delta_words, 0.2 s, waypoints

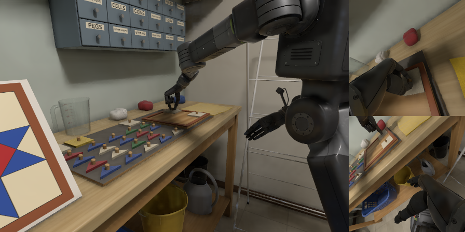R 355 314 863, -71 45 -54, -36 42 83, 96, tips 15 -12 123, 21 106 124, 4 106 125, -13 107 122, -28 104 102. L -13 258 1140, 0 100 0, 95 0 -31, 2, tips 16 -34 124, 16 -58 126, 7 -44 69, -10 -41 61, -21 -40 55. Base. Camera 305, 0 26 97, 100 1 0

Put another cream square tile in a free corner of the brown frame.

R right 0 L left 1 away 2 tipaway 0 close 2t500497499i500503500m500500500r500500500l500500500 B500500500
